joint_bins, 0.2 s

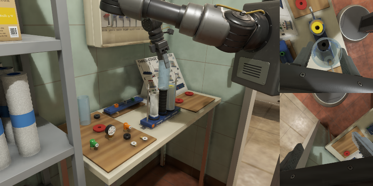R joints 139 24 -85 138 -66 47 -142, 291 -126 422, 0 0 -100, 0 100 0, 110. L joints 120 60 -111 122 -68 25 -115, 433 306 284, -1 -34 -94, -100 2 0, 57. Torso joints 757. Base. Camera -445 726 481, 89 -30 -34, -31 -95 1

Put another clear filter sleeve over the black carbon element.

128 129 128 128 128 128 128 255 127 128 128 129 128 127 129 113 128 128 128 128
